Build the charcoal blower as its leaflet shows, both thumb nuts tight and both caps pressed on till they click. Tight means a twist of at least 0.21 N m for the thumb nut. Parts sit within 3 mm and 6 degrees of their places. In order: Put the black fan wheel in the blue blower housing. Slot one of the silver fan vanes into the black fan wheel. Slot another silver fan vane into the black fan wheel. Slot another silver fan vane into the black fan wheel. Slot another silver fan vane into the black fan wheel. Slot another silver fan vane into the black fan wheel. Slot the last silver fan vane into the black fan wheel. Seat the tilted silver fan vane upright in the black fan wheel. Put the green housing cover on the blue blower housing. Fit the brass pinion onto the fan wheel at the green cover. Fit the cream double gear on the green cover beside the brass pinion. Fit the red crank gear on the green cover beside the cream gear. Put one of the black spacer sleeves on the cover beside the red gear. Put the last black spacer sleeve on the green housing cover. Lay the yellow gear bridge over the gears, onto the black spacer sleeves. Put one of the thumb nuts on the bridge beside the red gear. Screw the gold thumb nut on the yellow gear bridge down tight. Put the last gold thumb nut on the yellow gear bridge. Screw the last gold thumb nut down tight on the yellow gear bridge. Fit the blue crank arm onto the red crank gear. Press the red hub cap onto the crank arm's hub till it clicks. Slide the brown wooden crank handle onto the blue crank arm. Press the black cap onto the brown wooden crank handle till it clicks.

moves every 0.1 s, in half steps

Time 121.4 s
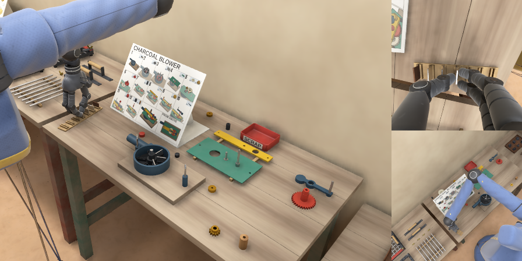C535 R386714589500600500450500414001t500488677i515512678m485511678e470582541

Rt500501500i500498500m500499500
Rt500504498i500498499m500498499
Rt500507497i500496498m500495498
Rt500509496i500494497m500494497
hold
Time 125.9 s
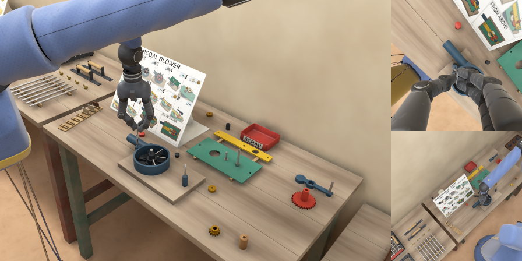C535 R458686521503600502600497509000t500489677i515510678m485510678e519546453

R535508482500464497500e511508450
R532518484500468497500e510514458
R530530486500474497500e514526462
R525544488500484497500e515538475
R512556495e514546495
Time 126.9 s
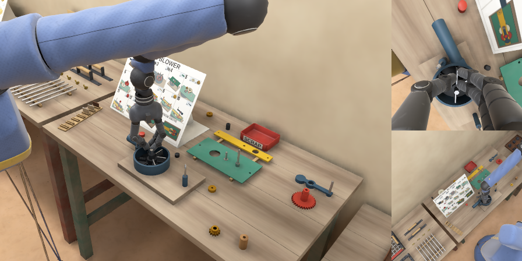C535 R467703517504600503595495532000t500489677i515510678m485510678e524559448

hold
hold
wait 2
R496498501500498500500
hold
R496496501500500500500
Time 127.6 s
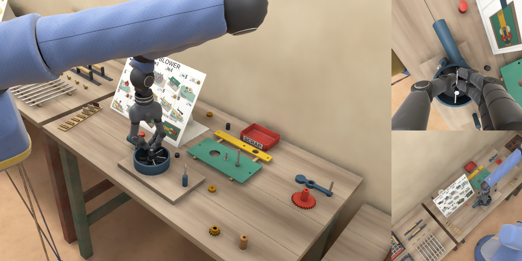C535 R466703518504600504594495532000t500489677i515510678m485510678e524559448

hold
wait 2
R497500500
R499500501501496499500
R500502500503496497500
R499504499
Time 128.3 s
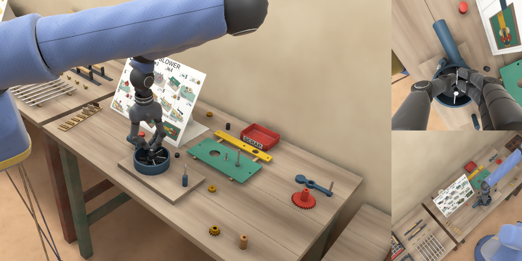C535 R467704518505600505594494534000t500489677i515510678m485510678e524560447

R497504500
R497504500
R497504500
R497504500
hold
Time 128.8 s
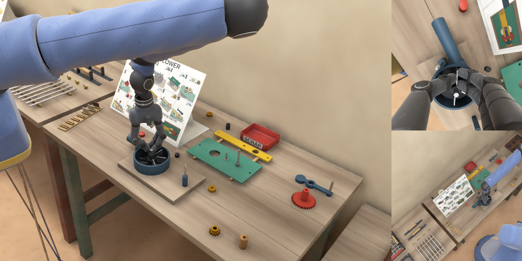C535 R467705518505600505594494534000t500489677i515510678m485510678e524561447

hold
R496498498
hold
R497498500
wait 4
R499498499
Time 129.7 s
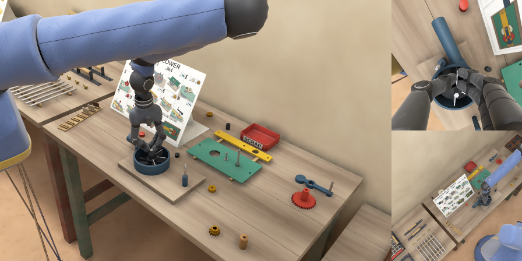C535 R467706517505600505594494534000t500489677i515510678m485510678e524561447

R500500500i500493497m500494498
hold
R497500500
hold
R497498500
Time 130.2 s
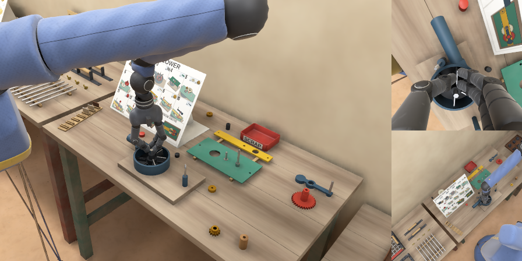C535 R467706517505600505594494534000t500489677i515510678m485511678e524562447

hold
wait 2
R497500500
hold
R497500500
R497500500
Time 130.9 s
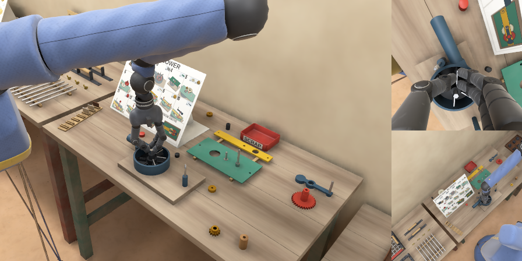C535 R467706517505600505594494534000t500489677i515510678m485511678e524562447

R497502500
hold
R496500501
R496500501
hold
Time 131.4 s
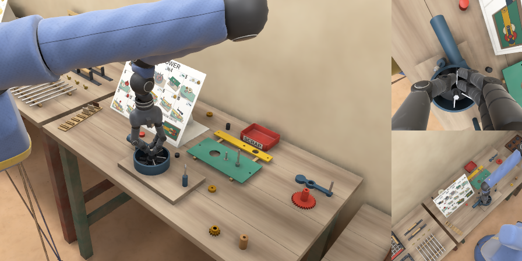C535 R467707518505600505594494534000t500489677i515510678m485511678e524563448

hold
Rt500506497i500495498m500495498
Rt500502499i500498499m500498499
Rt500499500i500501500m500501500
Rt500498500i500502500m500502500
Rt500497500i500503500m500503500
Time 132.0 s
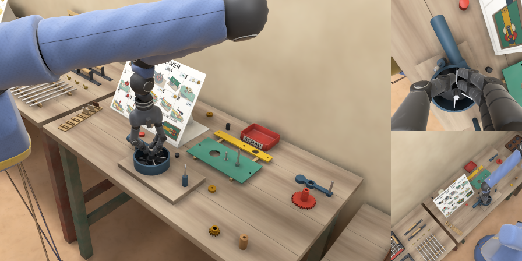C535 R467707517505600505594494534002t500487677i515511678m485512678e524563448

R499498501t500498500
Ri500503500
Rm500502500
Ri500504501
hold
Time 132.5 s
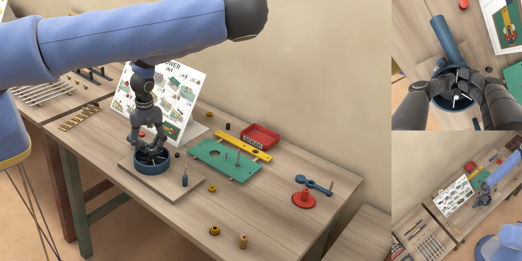C535 R467707518505600505594494534005t500486677i515512677m485514678e524563448

hold
Ri500504502
Rm500501501
Ri500505502
Rm500501501
hold
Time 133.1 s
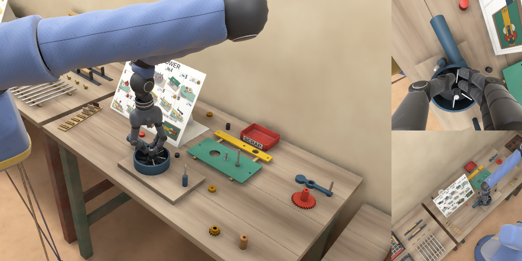C535 R467707517505600505594494534006t500486677i515513677m485514678e524563448

hold
Rm500501500
R499492501t500499500i500506502m500502500
R499476501i500507502
R497454500m500501500e495464483
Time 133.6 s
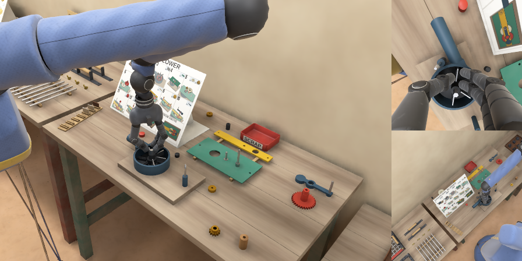C535 R467705518505600505594494534009t500485677i515517679m485516678e524561447

R496430501t500499500i500500499m500499500e493446477
R493418504i500497499e490442477
R483426508500506500500i500496499e489450491
R474444513499514501500e487464509
R469466517499524501500e489478524
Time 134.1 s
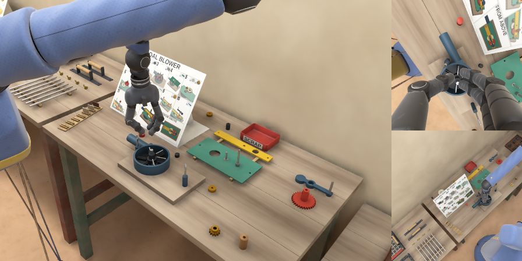C535 R463687519505600505596494527008t500484677i515515678m485515678e521547446

R469482520499532501500
R469488520499536501500
R465492521500536503500
R461494522500536503500
R459496521500536503500
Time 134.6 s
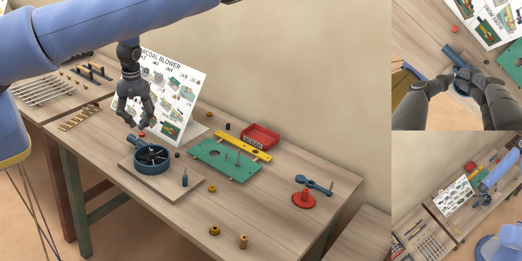C535 R455685525504600503600496495008t500484677i515515678m485515678e518546456

R458498522500536503500e489500545
R458498522501536501500
R461498522500538500500
R461500522500538503500
R459498524500536503500
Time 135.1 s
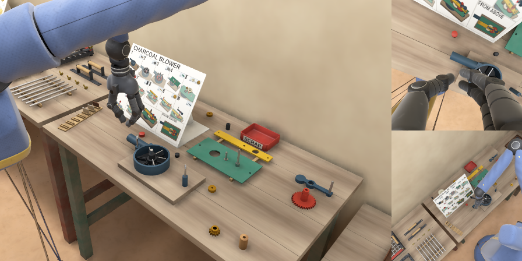C535 R446685530504600502594497465008t500484677i515515678m485515678e515546470

R459498521500536503500
R459498521501536501500
R459498524501536501500e486504538
R459498524500536503500
R461498522499536501500
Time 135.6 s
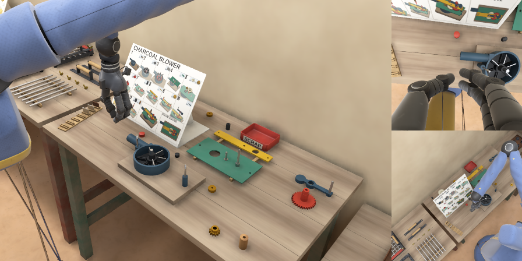C535 R435685536502600501575499433008t500484677i515515678m485515678e511547481

R461498522500536503500
R462498524501536501500
R462498524501536501500
R462500527500536503500
R457502533500536503500e481510539
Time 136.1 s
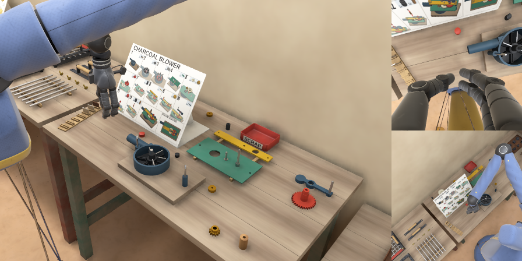C535 R427685542500600500552500414008t500484677i515515678m485515678e506549492

R457504542500538500500
R454506553500536500500
R450510561500536500500
R453512564500536500500
R455512566500538500500e465522559
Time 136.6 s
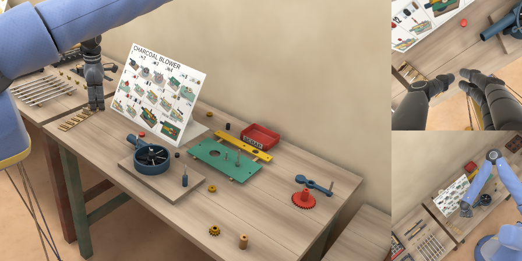C535 R415688556500600499520499402008t500484677i515515678m485515678e497554508

R457512566503536500500
R456510567503536500500
R455512566501536499500
R455512566501536499500
R454512569501536499500
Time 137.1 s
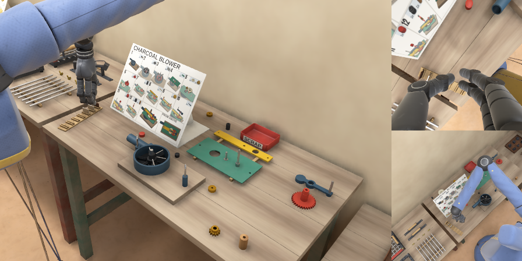C535 R403692576500600500483500401008t500484677i515515678m485515678e487560523

R456514567501536501500e458526546
R456514565501538501500e458526543
R459516559501536499500e460532542
R461524552501532499500e463538539
R468534542501526499500
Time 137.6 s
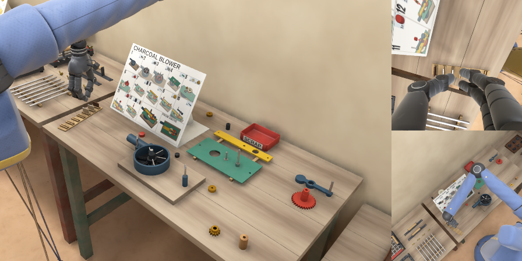C535 R393698591500600499453499411008t500484677i515515678m485515678e475568535

R479548527503516500500
R488556514
R496552504
R499536499
R497516497
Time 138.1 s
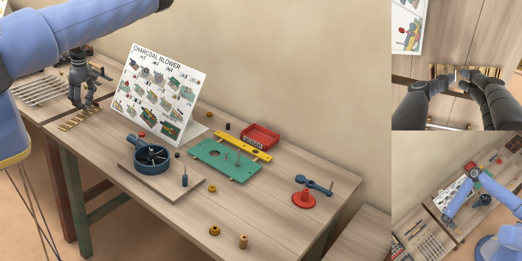C535 R391710594500600500449500414008t500484677i515515678m485515678e472578539

hold
R497498500
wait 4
R499498499
hold
R499498499
hold
R499498499
hold
R499500499
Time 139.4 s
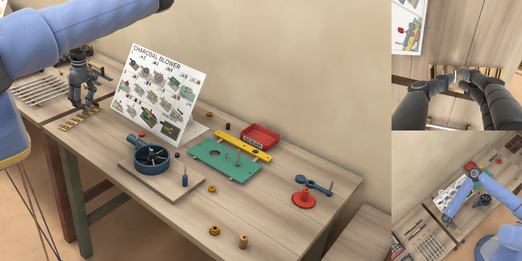C535 R391710594500600501449500414008t500484677i515515678m485515678e472578539

R497504500
R497506500
R497506503
R497508503
R497508500
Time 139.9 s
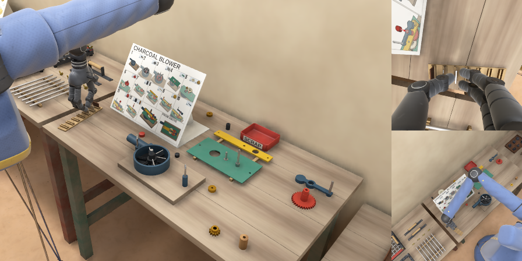C535 R391711595500600500449500414008t500484677i515515678m485515678e471580540

R499508499
R499506499
R499506499
R497506500
R497506500
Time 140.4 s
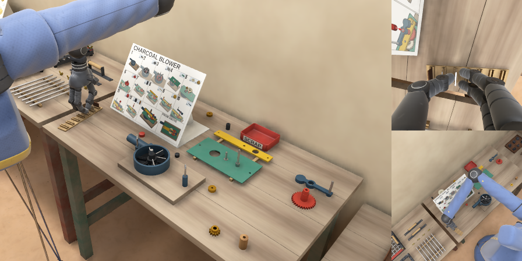C535 R391714595500600500449500414008t500484677i515515678m485515678e471582540

hold
R500500500
hold
hold
hold
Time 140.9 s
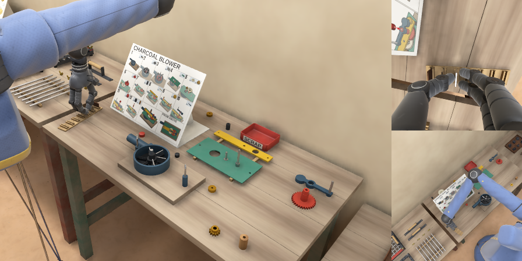C535 R391715595500600500449500414008t500484677i515515678m485515678e471582540

Rt500506500i500495500m500494500
hold
Rt500506500i500495500m500494500
Rt500501500i500495500m500498500
Rt500504498i500498499m500497498
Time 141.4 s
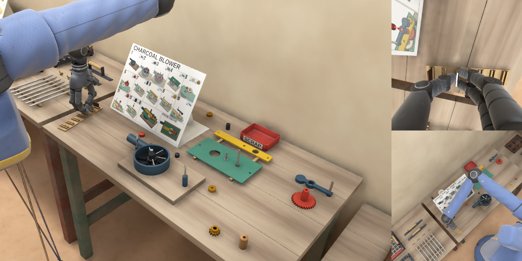C535 R391715595500600500449500414000t500488678i515511679m485511679e471582540

Rt500507496i500496497m500495497
Rt500510495i500495497m500493497
hold
Rt500508497
hold
hold
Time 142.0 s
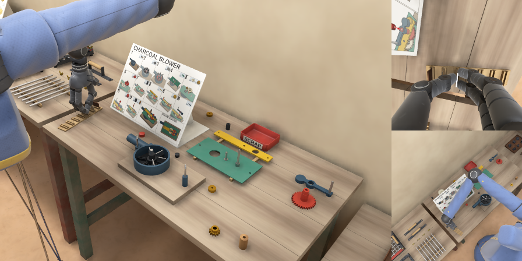C535 R391715595500600500449500414000t500489677i515511678m485510678e471582540

R497480500
R497460500
R499436499e505454493
R502424493
R511422482499498499500
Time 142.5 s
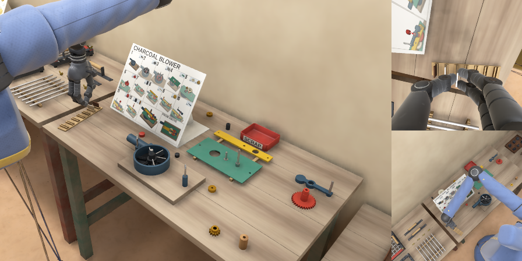C535 R391703595500600501449501414000t500489677i515511678m485510678e472573538

R521438467
R535452452500496500500
R545468437499494501500
R551478426499492501500e559476438
R553482425499492499500
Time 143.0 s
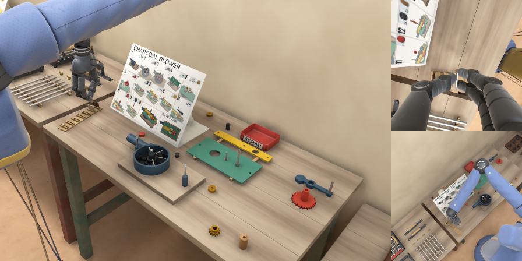C535 R401692581500600501453501411000t500489677i515511678m485510678e484564527

R553484422499494499500
R553484422497494500500
R553486422499492501500
R554484423499492501500e554484423
R552484423499494499500e552480423
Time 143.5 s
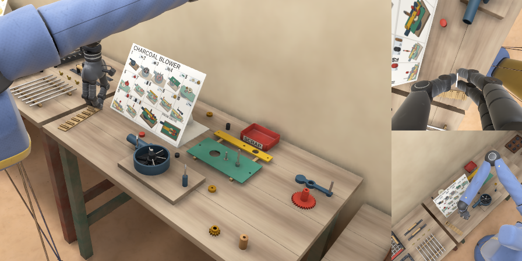C535 R416688560500600501459501409000t500489677i515511678m485510678e499559507

R550484424499494499500e547482421
R550484424497492500500e548488413
R553482425497492500500e548486407
R554484423497494500500e547488403
R557486426499494499500e543490399
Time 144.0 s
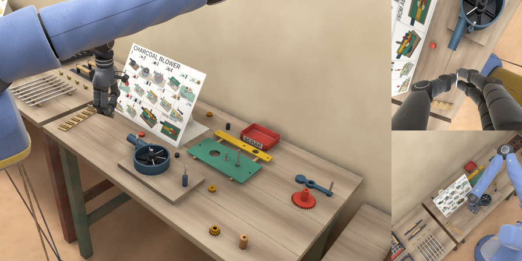C535 R430684540500600501465501406000t500489677i515511678m485510678e512555485

R560492429497492500500e542498394
R563498432496490501500e539504391
R565502438496490504500e536508391
R569510442496490504500e530514391
R571514444494490503500
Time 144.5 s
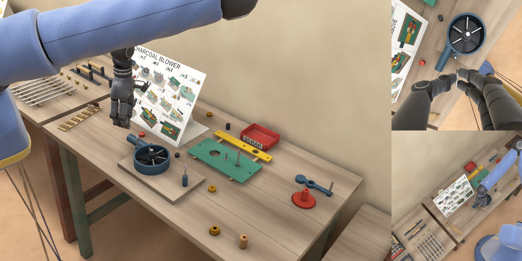C535 R448685523497600499473498404000t500489677i515511678m485510678e521555456

R566518448494490503500
R556528457496492501500
R541544468499494501500
R522558483e510542478
R506560495499500499500
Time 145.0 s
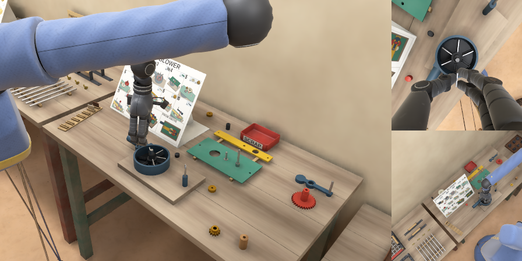C535 R461693512495600496480495402000t500490677i515511678m485510678e526564440

R497550500
R496536501
R497516500
hold
hold
